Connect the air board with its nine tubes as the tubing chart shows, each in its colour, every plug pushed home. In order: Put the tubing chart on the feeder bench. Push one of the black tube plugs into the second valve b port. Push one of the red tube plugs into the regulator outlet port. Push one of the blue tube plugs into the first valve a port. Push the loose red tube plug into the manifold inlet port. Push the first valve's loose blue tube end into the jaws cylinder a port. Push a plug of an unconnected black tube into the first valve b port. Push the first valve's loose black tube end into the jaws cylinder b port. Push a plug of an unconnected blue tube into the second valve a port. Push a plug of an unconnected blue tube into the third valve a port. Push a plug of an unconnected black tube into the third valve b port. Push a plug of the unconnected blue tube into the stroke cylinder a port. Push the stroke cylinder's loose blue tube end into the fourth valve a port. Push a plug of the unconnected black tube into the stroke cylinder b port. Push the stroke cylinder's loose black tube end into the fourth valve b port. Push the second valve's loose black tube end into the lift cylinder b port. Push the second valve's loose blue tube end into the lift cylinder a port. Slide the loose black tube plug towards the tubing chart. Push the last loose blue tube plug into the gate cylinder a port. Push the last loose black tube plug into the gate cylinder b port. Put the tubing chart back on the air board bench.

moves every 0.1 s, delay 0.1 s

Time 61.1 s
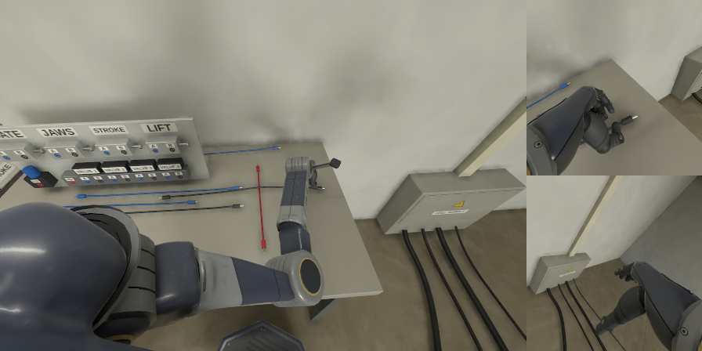C548 R660570284530594517581466547096t515488623i521606624m504606625r487607622l472604602e625575198 L552652377535593496490500400009t517470606i518436608m506456574r490460566l479461560e515604276 E525548

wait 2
L503512500500499499500t500502500i500498500
L507524500500498499500
L507524500e498500504
L506518500501499500500
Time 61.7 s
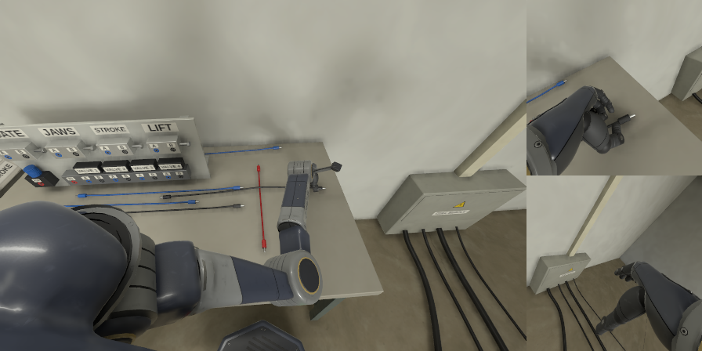C548 R660570284530594517581466547096t515488623i521606624m504606625r487607622l472604602e625575198 L554657377536593497492500400011t518472606i518434608m506456574r490460566l479461560e514605276 E525548

L506514499
L504512499
L502506499
hold
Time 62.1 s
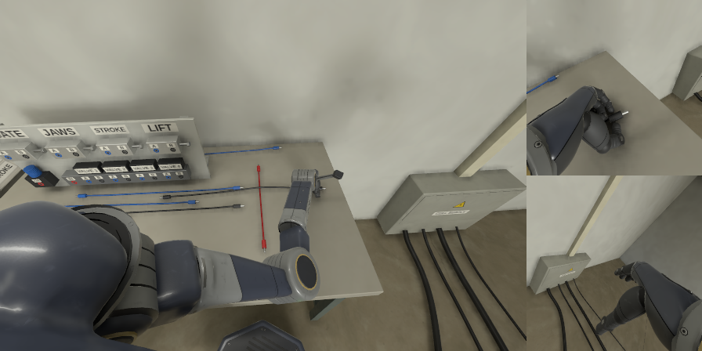C548 R660570284530594517581466547096t515488623i521606624m504606625r487607622l472604602e625575197 L557665377536593498492500400012t518472606i518434608m506456574r490460566l479461560e514606278 E525548

Li499500500
hold
Lt500497501i500504500
Lt500496501
Li501505501
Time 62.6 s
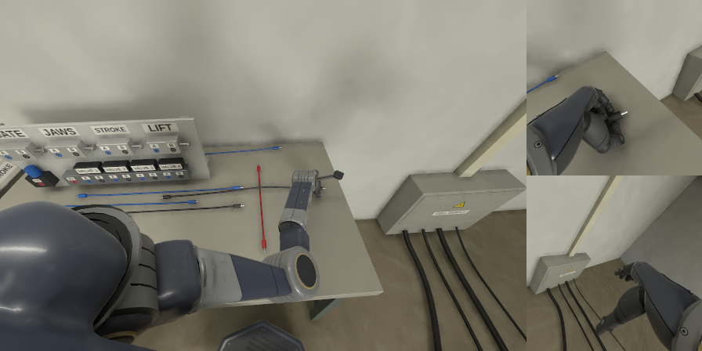C548 R660570284530594517581466547096t515488623i521606624m504606625r487607622l472604602e625575198 L558665377536593498493501400010t518471606i518435608m506457574r490460566l479461560e514606278 E525548

Lt500497500i501505500
Li500505500
Lt499498500i500505500
Lt500502500i500501500
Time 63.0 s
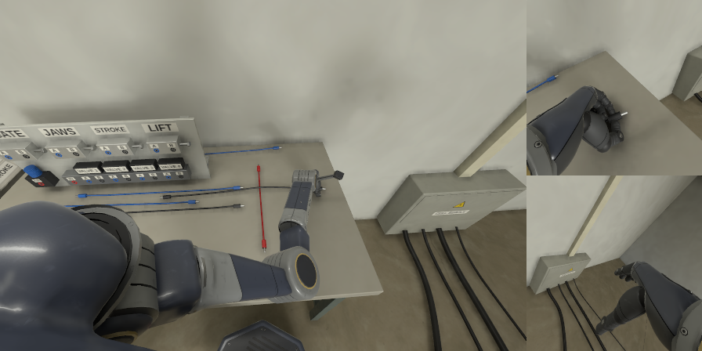C548 R660570284530594517581466547096t515488623i521606624m504606625r487607622l472604602e625575198 L558665377536593498493501400004t518468606i518440608m506457574r490460566l479461560e514606278 E525548

Lt500493497i501507496m500500499r500500499l500500499
L498500498499500499500t501485492i503514491m500500497r500500497l500500497
L497492499499500496500t502479488i504519487
L496480500500499493500t502483490i504517489m500500497r500500497
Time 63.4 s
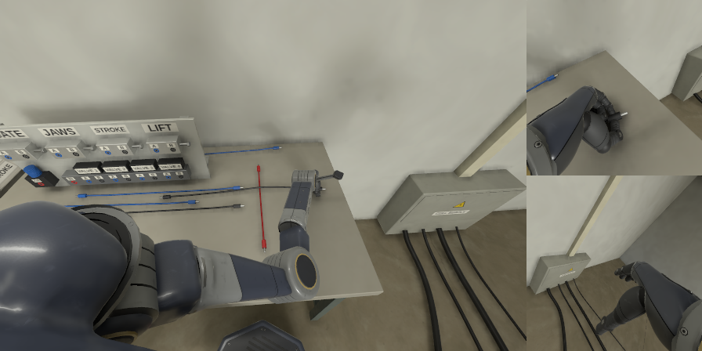C548 R660570284530594517581466547096t515488623i521606624m504606625r487607622l472604602e625575197 L557664377537593497493500400001t518466605i519442607m506457572r490460564l479461558e514606278 E525548

L492467498500497492500t502486493i503515492m500500497r500500497l501500498
L488457496500496492500t501490496i502511495m500500497l501499498e508494488
L485451496500495493500t501491496m500500497r500500497l501499498
L482449495500494494500t501488494i502513493m500500497r500500497l500500498
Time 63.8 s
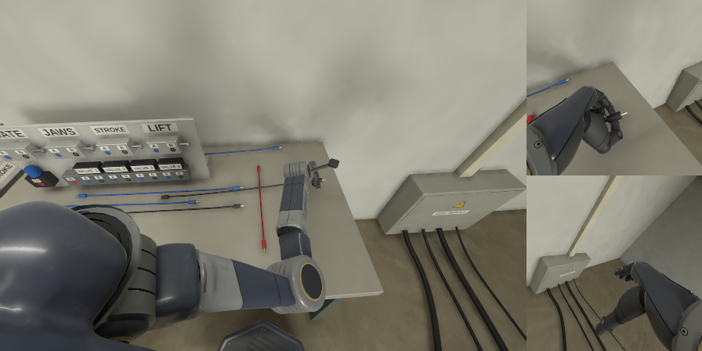C548 R660570284530594517581466547096t515488623i521606624m504606625r487607622l472604602e625575197 L554649376548588500498501400001t518465605i519442608m506457569r491460561l479460555e515605273 E525548

L481450495500493495500t502486493i503515491m500500497l500500498
L482450496500493495500t502484491i501517489m500500497r500499497l500500498e512486495
L482449497500494495500t504482489i499518487m500500497l500499498e513483498
L482449497500494495500t504480488i504520486m500499498e512481500
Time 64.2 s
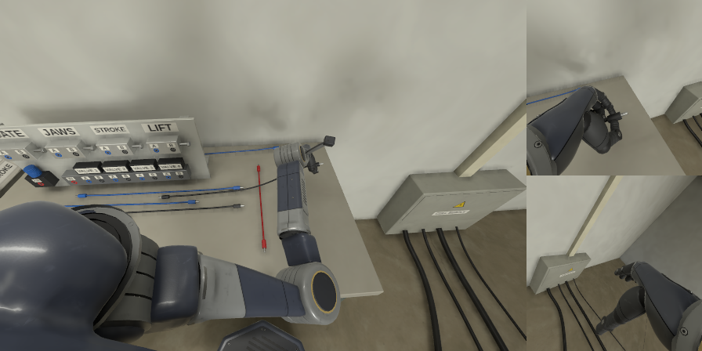C548 R660570284530594517581466547096t515488623i521606624m504606625r487607622l472604602e625575197 L547626374555583506508501400001t517465605i518443608m506456565r491460558l479460553e520600269 E525548

L482449497501493495500r499499499l500499499e511480503
L482450497501493494500m500499499r499499499l500499499e512478502
L482450496501493494500r499498499
L481451495501493495500
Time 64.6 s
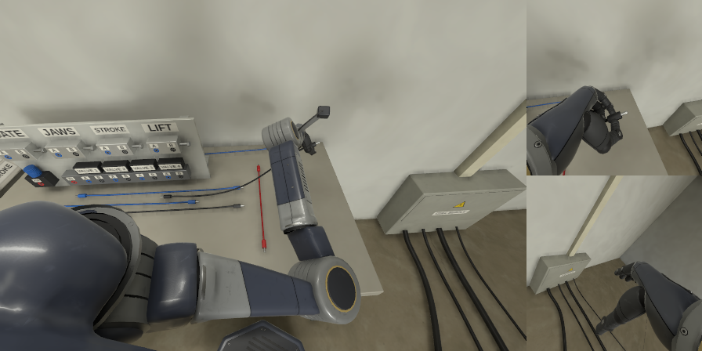C548 R660570284530594517581466547096t515488623i521606624m504606625r487607622l472604602e625575197 L539603374561578513519502402001t518465605i519443608m506455563r490459556l478458551e525592269 E525548

L480452494501493494500t503482490i504518488
L480452493501493494500t503480488i504520486
L479452492502493494500e508476503
L478452491503492494500e508474500
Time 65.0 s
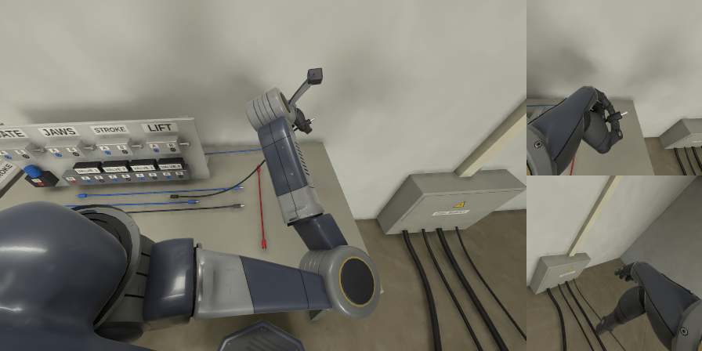C548 R660570284530594517581466547096t515488623i521606624m504606625r487607622l472604602e625575197 L531581371566572522530501405001t518465605i519443607m506455563r490457556l478458551e529583270 E525548

L478451491503492493500t503482490i504518488
L479451491503492493500t503480488i504520486
L479452490503491493500t503482489i504518487
L478454488503491493500t502481489i504519487
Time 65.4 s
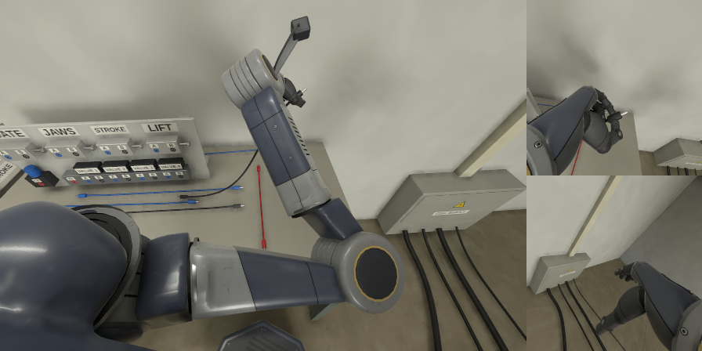C548 R660570284530594517581466547096t515488623i521606624m504606625r487607622l472604602e625575198 L522559368569564534543502410001t518465605i519443607m506455563r490457556l478458551e532571271 E525548

L478455488503492493500t502483491i503517489e503474500
L478454488504492493500t502481489i504519487e503474498
L479454489504491493500t503482489
L480456490503491493500t503486493i503515491m500499499r500499499l500500499
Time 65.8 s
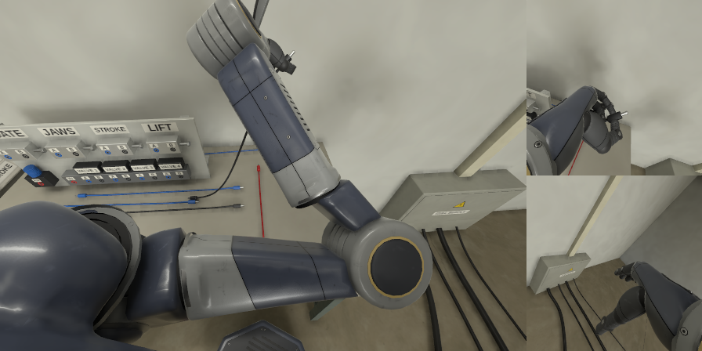C548 R660570284530594517581466547096t515488623i521606624m504606625r487607622l472604602e625575198 L514541363570555545553501415001t518465605i519443608m506455563r490457556l478458551e533560271 E525548

L482463492503493494500t502491496i502511494
L486472494502495496500t501492497i502510495
L492485497t501492496
Li501510494
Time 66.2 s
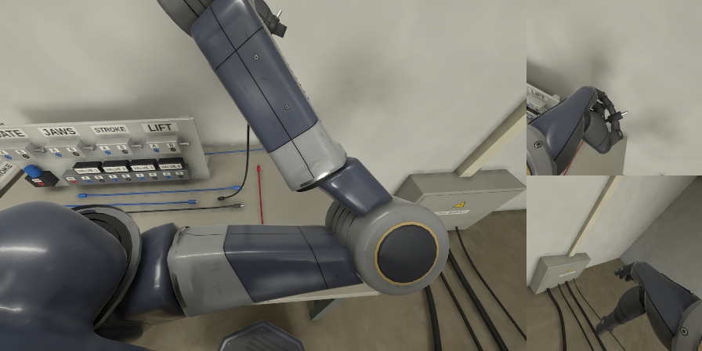C548 R660570284530594517581466547096t515488623i521606624m504606625r487607622l472604602e625575198 L507523360569547555563500422003t518466606i519442608m506454562r490457555l478458550e533551272 E525548

L498499500501500500500m500501501
Lr500500501l500500501
L498500499
hold
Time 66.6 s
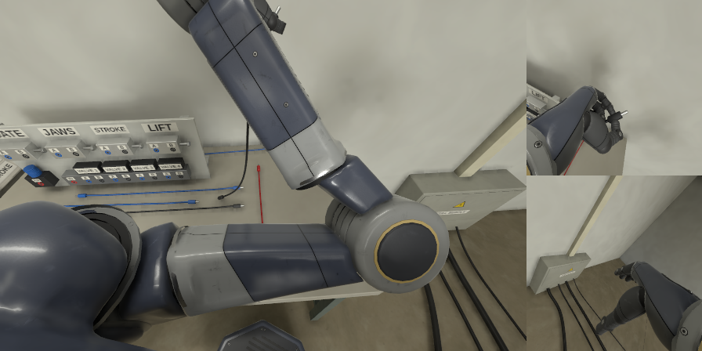C548 R660570284530594517581466547096t515488623i521606624m504606625r487607622l472604602e625575198 L507523360569547556563500422002t518466606i518442608m506455563r490457555l478458551e532550273 E525548

hold
hold
hold
hold
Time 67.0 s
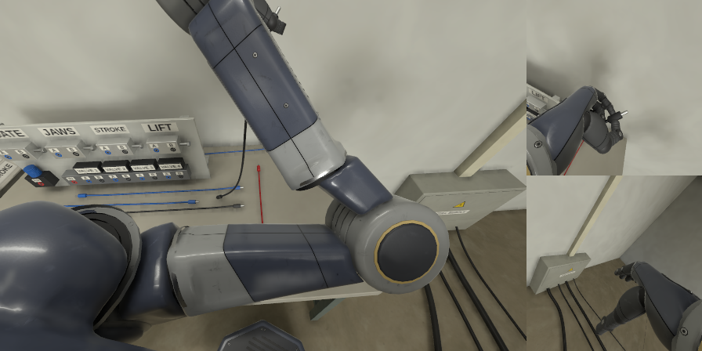C548 R660570284530594517581466547096t515488623i521606624m504606625r487607622l472604602e625575198 L507523360569547556563500422002t518466606i518442608m506455563r490457556l478458551e533550273 E525548

hold
hold
hold
hold
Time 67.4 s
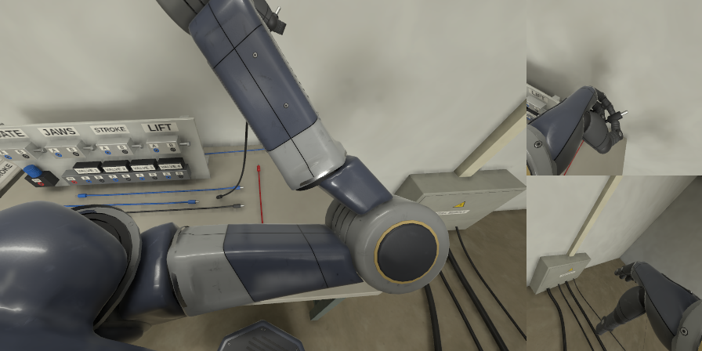C548 R660570284530594517581466547096t515488623i521606624m504606625r487607622l472604602e625575198 L507523360569547556563500422002t518466606i518442608m506455563r490457556l478458551e533551273 E525548

hold
hold
hold
hold
